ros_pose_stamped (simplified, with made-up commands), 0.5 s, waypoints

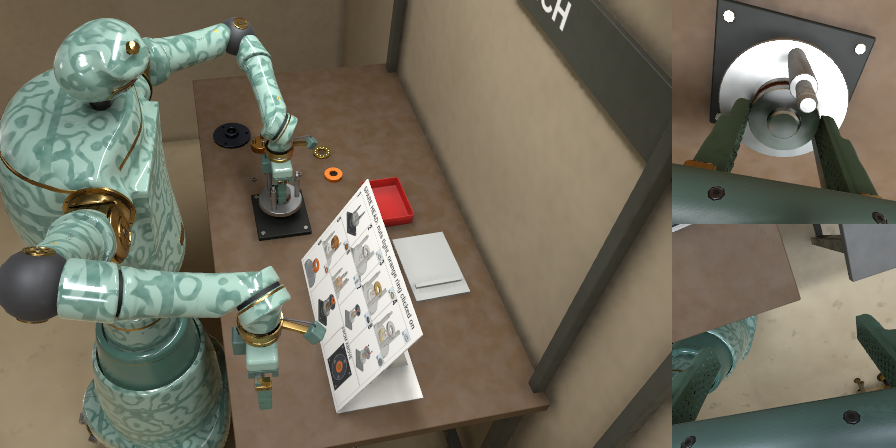R 330 -464 319, 0 0 -100, 0 -100 0, 110. L 383 175 101, -1 0 -100, 11 -99 -1, 53. Base. Camera 347 -1014 1290, 10 66 -74, 99 -10 5
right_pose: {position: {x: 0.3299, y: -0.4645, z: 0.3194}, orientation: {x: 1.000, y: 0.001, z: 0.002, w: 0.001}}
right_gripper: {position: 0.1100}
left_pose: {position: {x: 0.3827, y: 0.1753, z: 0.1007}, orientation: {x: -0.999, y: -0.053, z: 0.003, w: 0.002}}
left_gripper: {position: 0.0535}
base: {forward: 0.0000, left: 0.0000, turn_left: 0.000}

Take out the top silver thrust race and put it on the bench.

right_pose: {position: {x: 0.3297, y: -0.4650, z: 0.3193}, orientation: {x: 1.000, y: 0.001, z: -0.001, w: 0.000}}
left_pose: {position: {x: 0.3825, y: 0.1736, z: 0.1593}, orientation: {x: -0.998, y: -0.057, z: 0.000, w: -0.001}}
left_gripper: {position: 0.0435}
base: {forward: 0.0000, left: -0.0004, turn_left: 0.000}
